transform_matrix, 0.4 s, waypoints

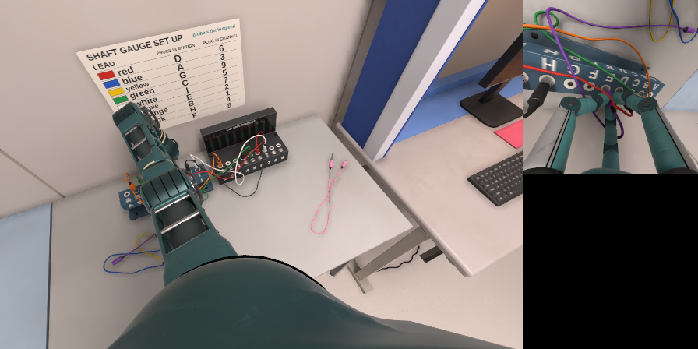R 603 222 986, -1 34 -94, -6 94 34, 6, tips 0 -11 151, 9 5 152, -11 6 152. Base. Camera 96 -16 1646, 55 -11 -83, -20 -98 0
matrix: -0.998 -0.061 -0.013 0.603 -0.061 0.937 0.343 0.222 -0.008 0.343 -0.939 0.986; gripper: 0.006; thumb: 0.000 -0.011 0.151; index: 0.009 0.005 0.152; middle: -0.011 0.006 0.152
base: 0.000 0.000 0.000

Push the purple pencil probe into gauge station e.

matrix: -0.998 -0.058 -0.022 0.602 -0.062 0.938 0.341 0.224 0.001 0.342 -0.940 0.987; gripper: 0.036; thumb: 0.000 0.019 0.131; index: -0.026 -0.015 0.120; middle: 0.027 -0.016 0.119
